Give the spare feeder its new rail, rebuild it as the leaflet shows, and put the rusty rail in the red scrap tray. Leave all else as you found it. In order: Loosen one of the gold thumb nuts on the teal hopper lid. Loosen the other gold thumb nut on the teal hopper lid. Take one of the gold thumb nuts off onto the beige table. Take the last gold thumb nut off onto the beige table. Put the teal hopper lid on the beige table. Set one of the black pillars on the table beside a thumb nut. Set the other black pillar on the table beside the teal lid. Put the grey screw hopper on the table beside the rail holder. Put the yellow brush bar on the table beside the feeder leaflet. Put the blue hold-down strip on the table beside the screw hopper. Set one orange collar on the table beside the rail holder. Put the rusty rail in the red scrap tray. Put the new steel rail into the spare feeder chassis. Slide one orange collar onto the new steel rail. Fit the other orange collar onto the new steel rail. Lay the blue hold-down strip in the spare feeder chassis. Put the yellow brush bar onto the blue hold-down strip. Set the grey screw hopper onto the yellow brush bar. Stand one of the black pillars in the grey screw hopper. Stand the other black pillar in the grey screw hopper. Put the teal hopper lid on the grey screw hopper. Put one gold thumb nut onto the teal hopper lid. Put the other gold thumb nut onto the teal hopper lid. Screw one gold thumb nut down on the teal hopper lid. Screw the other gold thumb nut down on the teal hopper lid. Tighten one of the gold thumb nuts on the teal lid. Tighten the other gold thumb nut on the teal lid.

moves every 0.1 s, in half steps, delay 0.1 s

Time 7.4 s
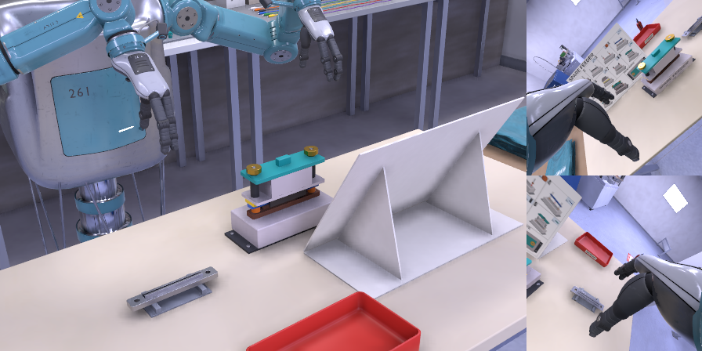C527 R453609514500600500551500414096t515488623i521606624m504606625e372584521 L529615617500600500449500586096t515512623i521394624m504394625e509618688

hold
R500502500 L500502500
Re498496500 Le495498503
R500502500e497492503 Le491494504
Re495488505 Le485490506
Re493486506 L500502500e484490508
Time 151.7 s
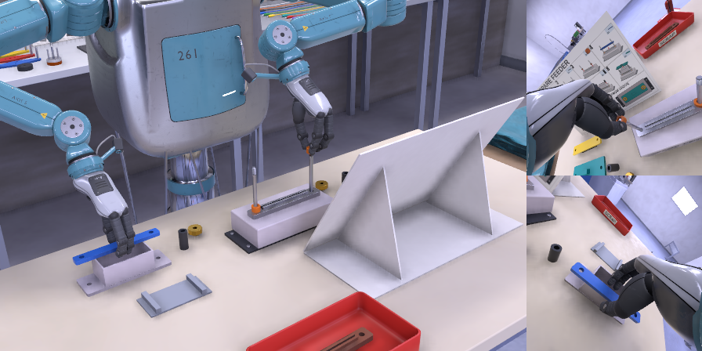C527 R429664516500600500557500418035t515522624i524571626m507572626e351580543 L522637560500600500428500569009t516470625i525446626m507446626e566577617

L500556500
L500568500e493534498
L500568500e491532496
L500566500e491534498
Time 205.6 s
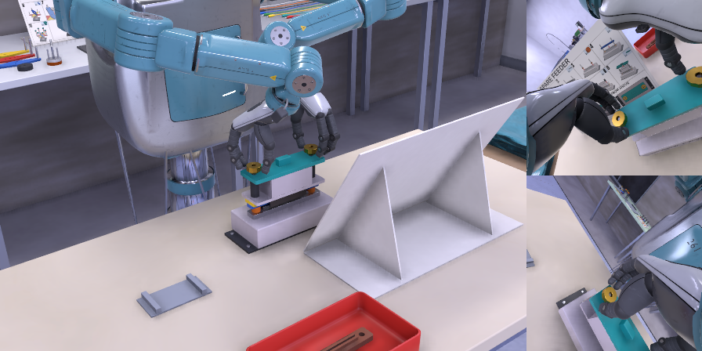C527 R493638541500600500416500554039t515519624i524573626m506574626e449574532 L522638561500600500427500568039t515480624i523427626m506426625e565574616

Rt500506500i500494500m500494500 Lt500495500i500505500m500505500
hold
Ri500494500m500494500 Li500505500m500505500
Rt500505500i500494500m500494500 Lt500496500i500506500m500505500
Rt499500500i500494500m500494500 Lt500501500i500505500m500505500
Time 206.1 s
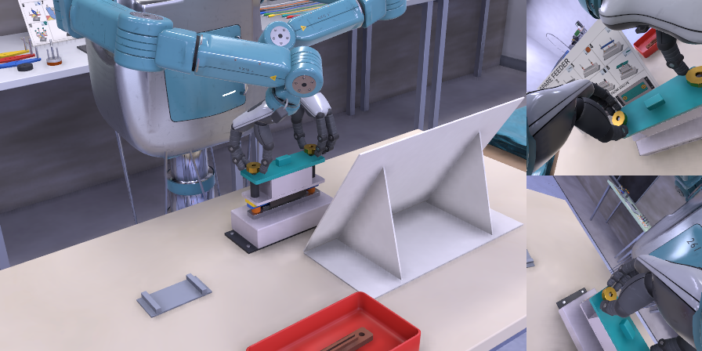C527 R493638541500600500416500554028t516524625i524567626m506568626e449574532 L522638561500600500427500569030t515476624i523432626m506431625e565574616

Rt500499500i500494500m500494500 Li500506500m500505500
Rt500502499i500499499m500498499 Li500501500m500505500
Rt501509498i499497499m500497498 Lm500505500
Rt501515497i499495498m500494497 Lt500497500i500503499m500501499
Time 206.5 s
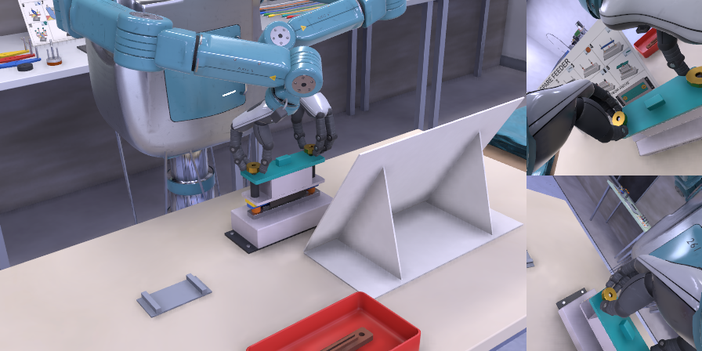C527 R493638541500600500416500554025t515525624i524564625m506565626e448574532 L522638561500600500427500568026t515477624i524435626m506437626e565574616

Rt501518496i498492498m500492497 Lt501491499i500506499m500503498
Rm500491497 Lt501486497i499508498m500505497
Lt501489498i499507498
R500500502500520500500 L500500500500520500500t501489498i499508498m500506498
R500500502500564500500 L500502498500564500500
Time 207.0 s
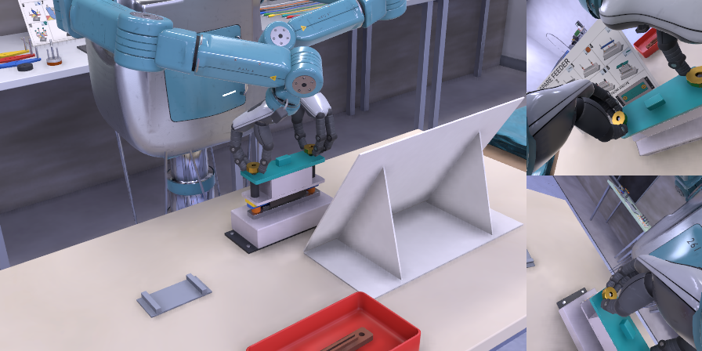C527 R493638541500600500419500558023t515527624i524564626m507565626e448574531 L522638561500600500431500572023t515475624i524437626m506437625e566573617

R500500502500598500500e444506465 L498502500500600500500e546476577
R500500500500610500500 L498502500500612502500t501488497
R502500500500606500500 L499502502500608502500t501486497i498508498m500506498e532472568
R502500500502596500500 L499502502500594502500t501485496i498509497m499507497
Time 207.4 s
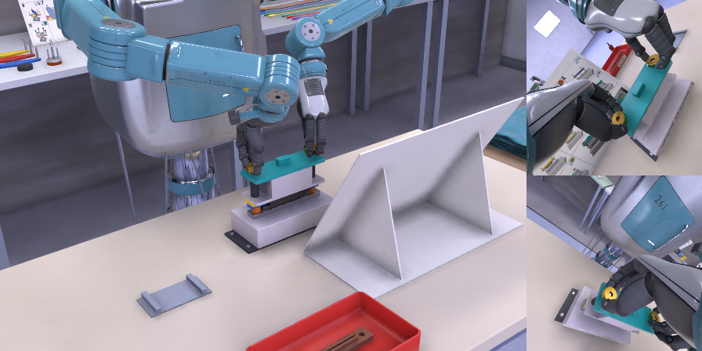C527 R493638541499600499481500598023t515527624i524564626m507565626e434576524 L522638560500600500500500600023t515475624i524437626m507437625e574568632

R502500500501586498500e423494474 L499502502500584502500t501485496i498510497m499508497e502448516
R502500500500574498500 L499502502500574502500
R501500498500562500500 L500502502500562502500t502485496
R501500498500554500500 L502502501500554500500e496498491
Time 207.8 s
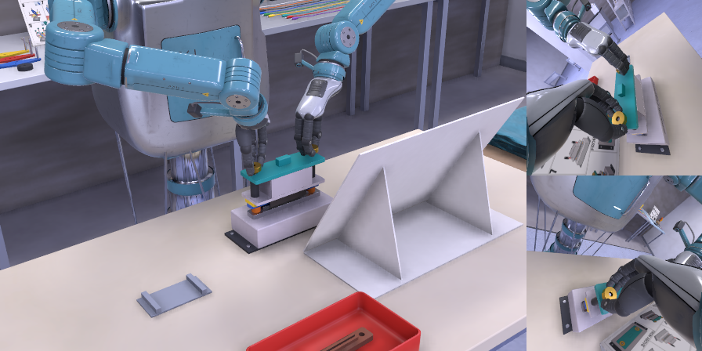C527 R493638541499600500536500593022t516527624i524564626m507565626e419574520 L522638560500600500553500585022t515474624i524437626m506437625e574558633

R501500498500552498500e455484493 L502502501500554500500e506536500
R501500498500558498500 L500502502502560500500
R501500498500570500500e456464497 L500502502502572500500
R501500498500580500500e469436502 L500500502500580500500
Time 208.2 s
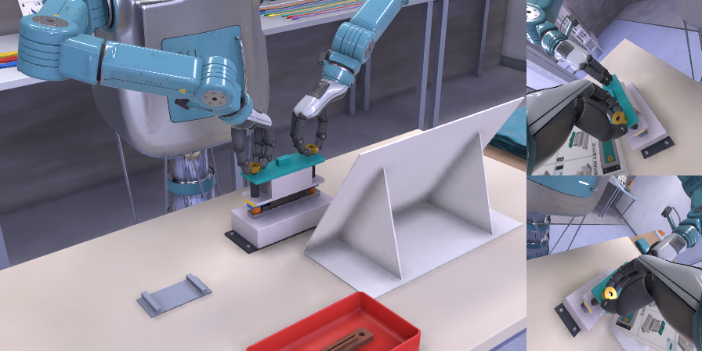C527 R493638541500600500573500568022t516527624i524564626m507565626e410569519 L522638560501600500584499554022t515474624i524437626m506437625e574568631

R501500498500572500500 L500500502500574502500
R501500496500558498500 L500500502500560500500
R501500496498550500500 L500500502500552500500
R500500498498548500500e506466507 L500500502500548500500
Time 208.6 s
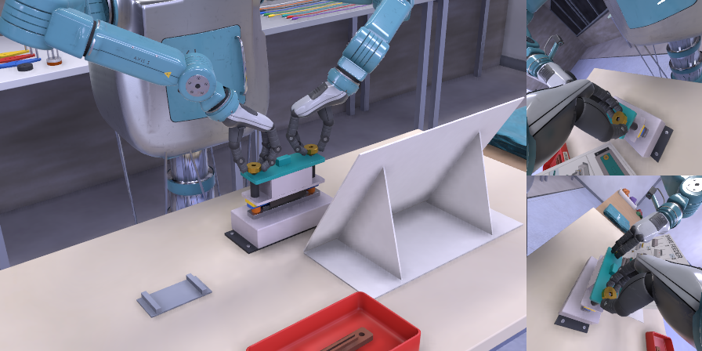C527 R493638541500600500596500528022t516527624i524564626m507565626e409555520 L521638561500600500600500509022t515474624i524437626m506437625e570574624

R500502500500550502500e484520494 L502500501500550500500
R500502500500564502500 L502500501500564498500
R500502498500578500500e483586490 L502500501500578498500e456502441
R499500496498592499500 L502500501500590498500t501490498i499508498m501505499
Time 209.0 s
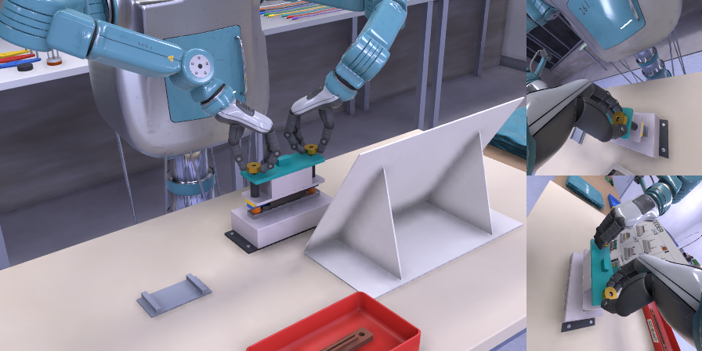C527 R493638541499600500599501483022t515527624i524564626m507565626e406564519 L522638561499600500593501463022t515474624i524437626m506437625e563576614

R499500496500604500500 L502500500500602498500e435496432
R501502498500612500500 L502500501500610498500m500505498
R500502498500614500500e597526515 L504500501500612498500e437490446
R500500498498592500500e587506517 L504500499502590500500
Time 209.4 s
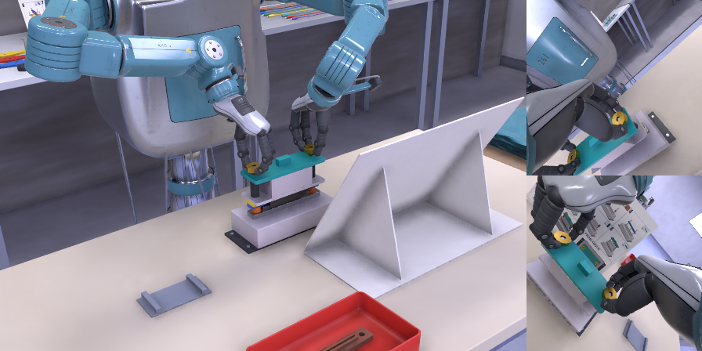C527 R493638541500600501556501417022t516527625i524564626m507565626e420574520 L522638561500600500539500408023t514475624i524437626m506437626e550575601

R500500498498548500500 L501500498502546500500
R500500498498514500500 L502500500500514498500t502488497i498509497m500506498
Lt503486497i498510497m500507498
Lt503484496m500507497
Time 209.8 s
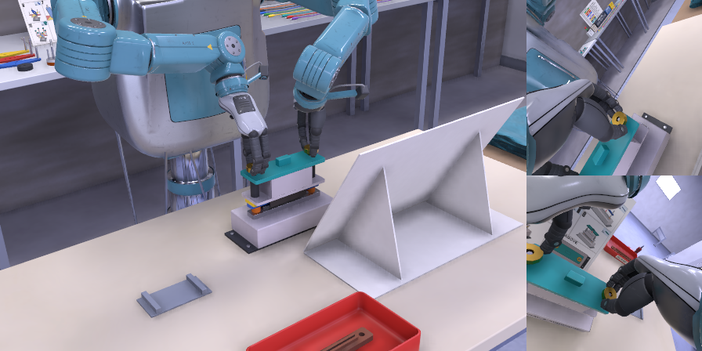C527 R493638541501600500537500407022t516527625i524564626m507564626e426574521 L522638561500600500519500402023t514475624i524437626m506437626e547575599

Rt500509498i500496499m499495498 L501500498t502491498i499506498m500504498
Rt500501500i500499500m500499500 Lt500499500i500501500m500500499
Rt500499500i500501500m500501500 Lt500501500i500499500m500499500
Rt500499500i499502500m500502500 Lt500502500i500499500m500499500
Rt500499500i500503500m500503500 Lt500503500i500498500m500498500
Rt500498500i500503500m500503500 Lt500503500i500498500m500498500
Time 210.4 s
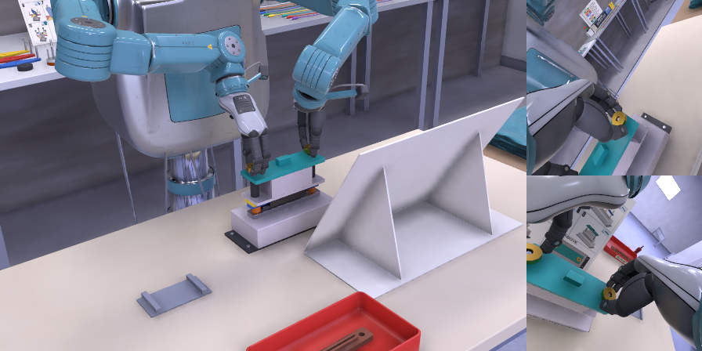C527 R493638541500600500538500407027t516524625i524566626m507566626e426573521 L522638561500600500519500402027t514477624i524435626m506434626e547575599

R500502500500478500500t500493500i500508500m500508500 L500500500498478500500t500507500i500489499m500490500
R500502500500436500500t499493499m500507499e441484486 L498500500498434500500t501504500i500491499m500490499
R500500500500402502500t499497499 L498502500500402500500t501501500i500494499m500493499
R500498502500388500500e408472488 L498502500500390500500m500499500e564506556
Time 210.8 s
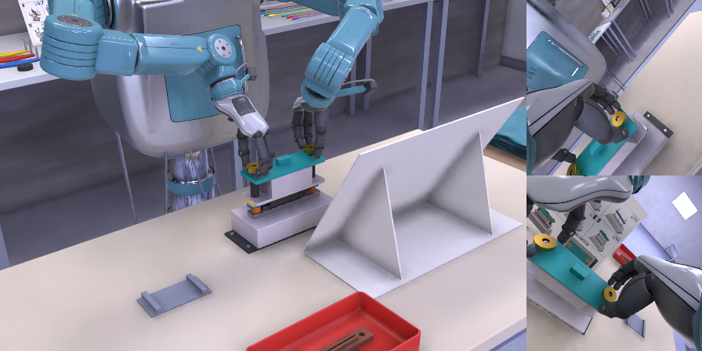C527 R493638541499600500571500430041t515518624i524573626m507574625e416571519 L522638561501600500557499418041t515481624i524426625m506425625e553576603

R500500502502392500500t500502500 L500500500500392502500
R500498502502406500500e452462500 L500498500500406502500e559496563
R500498502502416500500e484450504 L500500500500418502500
R500498500501426498500 L500500498499426502500
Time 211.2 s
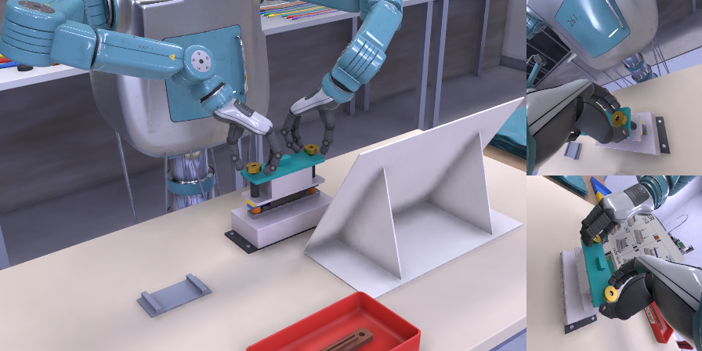C527 R493639541498600500600502494040t515519624i524574626m507574625e406563519 L522638561501600500597499475039t515480624i524426625m506426625e565575616

R501496498501438498500m500499500 L500500500499436502500
R503498497500448498500e506496500 L500500500500446500500
R501500498500448500500 L500500500500448500500
R498502499500444500500 L498500500498444500500e523480540
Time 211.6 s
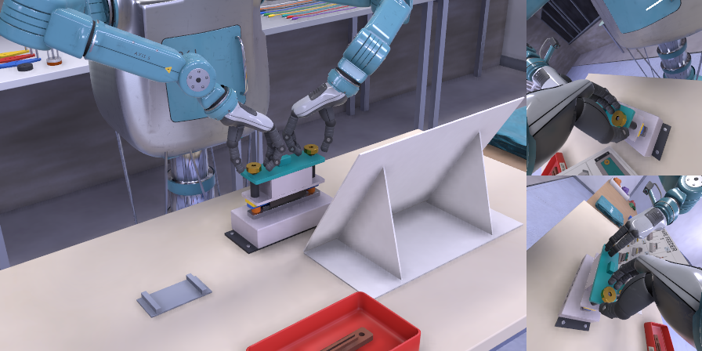C527 R493638541499600500593501536039t515520624i524574626m507574625e407561519 L522638561501600500598499518039t515480624i524426625m506426625e571574626

R500500500500432500500 L500500500498432500500
R500500502500420500500 L502500500500422500500e512442530
R501498504500422500500 L502500500500426500500
R499500502500436500500 L500498500500436500500
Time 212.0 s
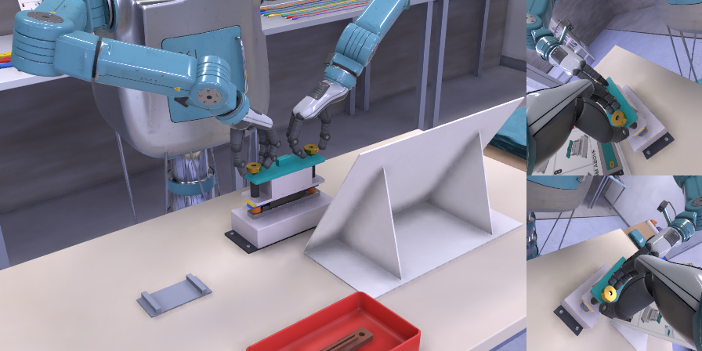C527 R493638541500600500562500578039t515520624i524574626m507573625e412572519 L522638560501600500576499565039t515480624i524426625m506426625e574563632

R498502500500446500500 L498500500500446502500
R500500500500448500500 L498500500500450502500e501484506
R502500500500446500500 L499502502500446500500
R502500500498432500500e564502515 L500500500500430500500e517570518
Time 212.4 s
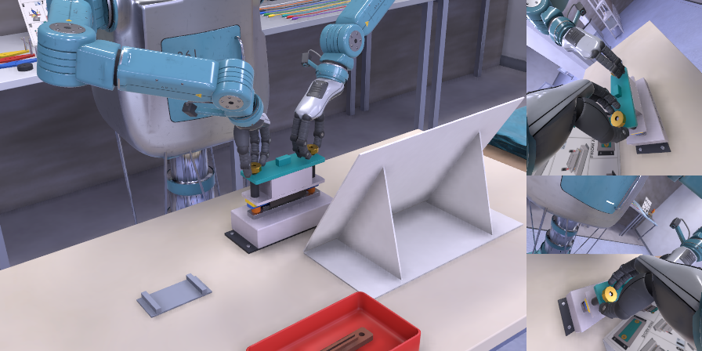C527 R493638541500600501526499597039t515520624i524574626m507573625e421575520 L522638561500600501545499589039t515480624i524426625m506426625e574558633

R500502500498418500500 L501498498498416500500e513588509
R500502500498406500500 L507498496498402499500
R498500500498396500500e587498535 L503498495498394499500
R498500499498390500500 L500498498500388498500
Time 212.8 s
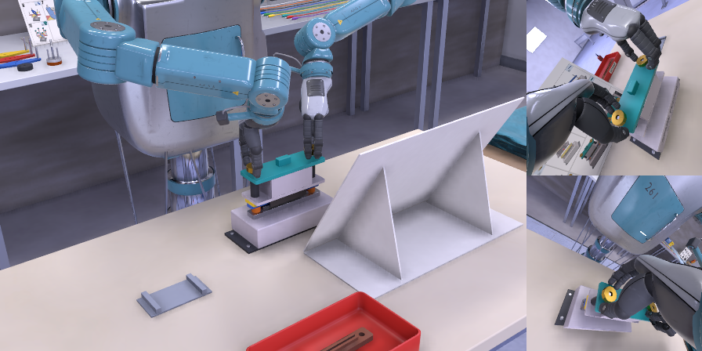C527 R493638541500600500459500591039t515520624i524574626m507573625e438576526 L522638561499600500478499598039t515480624i524426625m506426625e573573629

R500500498498388500500e572490539 L500500500500386498500e446518411
R500500500498416500500 L500500500500416498500
R500500500498460500500 L500500500500462498500
L500502500501490498500
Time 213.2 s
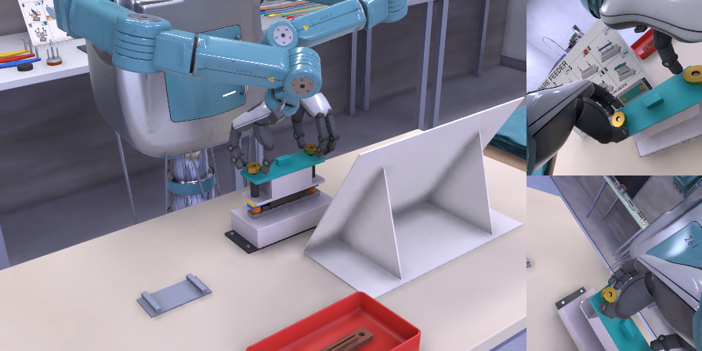C527 R493638541500600501416500554039t515520624i524574626m507573625e448574532 L522638561499600499428500569039t515480624i524426625m506426625e565576616

hold
Ri500498499 L500500500t500499500m500501500
Rt500505500i500493499m500495500 Lt500495500i500504500m500505500
Ri500494500
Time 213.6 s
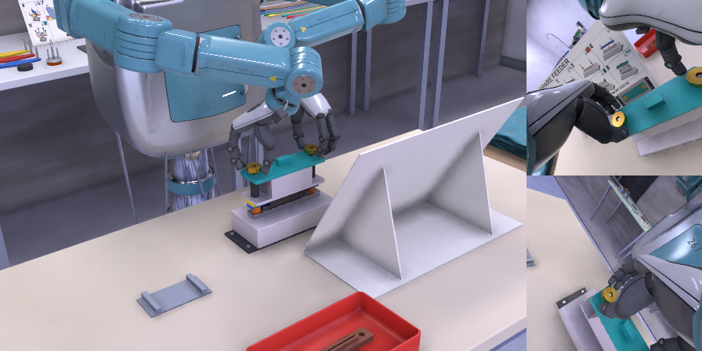C527 R493638541500600500415500553037t515520624i524571625m507573625e448574532 L522638561500600500427500568037t515479624i524427625m506427625e565576616

Rm500495500 Lt500495500i500504500m500505500
Rt500504500i500496500m500495500 Lt500499500i500504500m500505500
Rt500501500i500495500m500495500 Lt500501500i500504500m500505500
Rt500499500i500495500m500495500 Li500504500m500505500
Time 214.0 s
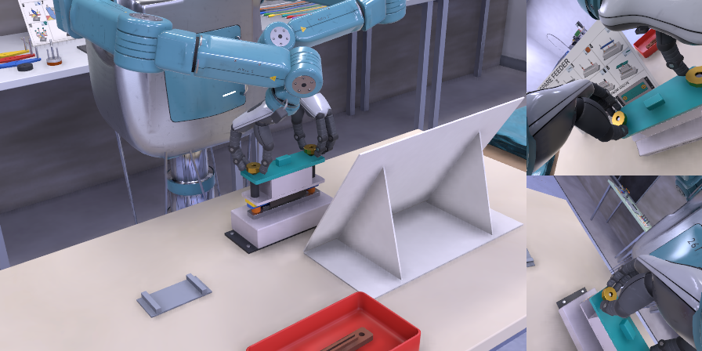C527 R493638541500600500416500553026t515524624i524565625m507566625e448574532 L522638561500600500427500569029t515477625i524432625m506434626e565576616

Ri500497500m500498500 Li500504500m500505500
Rt500507499i500498499m500498499 Li500504500m500506500
Rt501513497i499495498m500496498 Li500504500m500500499
Rt501517496i499493498m499493497 Li500502500
Ri499493498 Lt501492499i499502499m500504498
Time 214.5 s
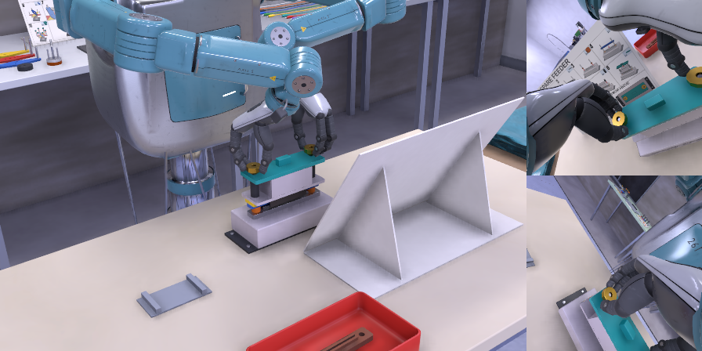C527 R493638541500600500416500554024t515526624i524564625m507565625e448574532 L522638560500600500427500569026t515478625i524436625m506437626e565576616

Ri499492497m499492497 Lt501487498i499504499m500508498
Lt501490498i499503499m500506499
Rt501515496i499492498 Lt501490498i499505499m500506498
R500498500500530500500i499493498 L500500500500528500500t501489497m500507497e515484519
R502498500500574500500 L500502500500574502500
